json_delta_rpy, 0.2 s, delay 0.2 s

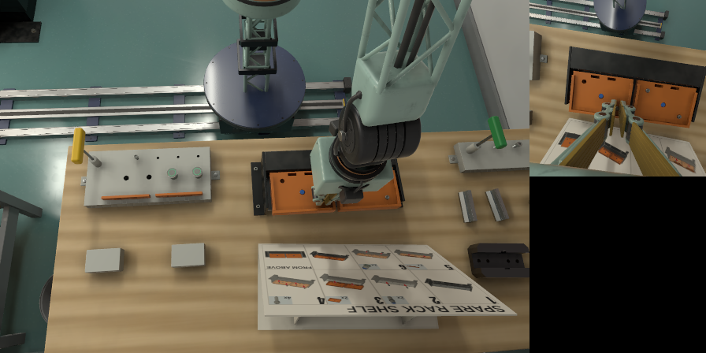R 772 87 102, 0 0 -100, 0 100 0, 8. Base. Camera 977 -108 871, -32 8 -94, 7 100 6

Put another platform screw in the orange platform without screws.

{"arm": {"position": {"x": -0.2, "y": 0.0, "z": 1.0}, "rotation": {"roll": 0.0, "pitch": -0.1, "yaw": -0.5}, "grip": 0.12}}
